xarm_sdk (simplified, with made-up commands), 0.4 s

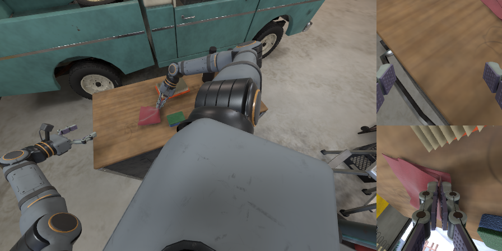R 423 -400 33, 31 53 -79, -88 -17 -45, 3. L 642 -96 86, 6 -84 -55, -100 -8 1, 106. Camera 81 -61 636, 19 -42 -88, -91 -42 0
right.set_servo_cartesian([423.5, -400.3, 33.5, -150.3, 24.5, -65.9])
right.set_gripper_position(21)
left.set_servo_cartesian([641.6, -96.2, 85.8, 178.6, -56.9, -84.0])
left.set_gripper_position(850)

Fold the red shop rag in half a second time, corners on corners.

right.set_servo_cartesian([430.2, -400.2, 40.1, -150.8, 24.8, -66.3])
right.set_gripper_position(191)
left.set_servo_cartesian([641.7, -96.2, 85.8, 178.7, -56.9, -84.0])
